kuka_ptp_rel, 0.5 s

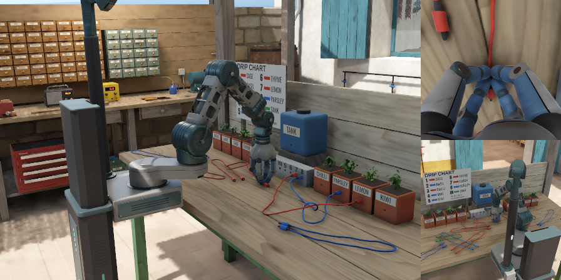R joints 32 -43 27 114 0 39 66, 554 -24 861, 0 0 -100, 56 -83 0, 7, tips 0 -13 158, 12 0 159, 0 13 160, -13 0 160. Torso joints 593. Base. Camera -435 -1427 1466, 45 86 -24, 88 -48 -3

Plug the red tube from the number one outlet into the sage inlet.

PTP_REL {A1 -0.36, A2 0.48, A3 -4.70, A4 -0.78, A5 0.00, A6 5.52, A7 -0.12}
GRIP(0.0)
SET_thumb({thumb_x 0.0, thumb_y 3.0, thumb_z -1.0})
SET_index({index_x -6.6, index_y 0.0, index_z -2.0})
SET_middle({middle_x 0.0, middle_y -6.5, middle_z -2.5})
SET_ring({ring_x 2.3, ring_y 0.0, ring_z -2.8})
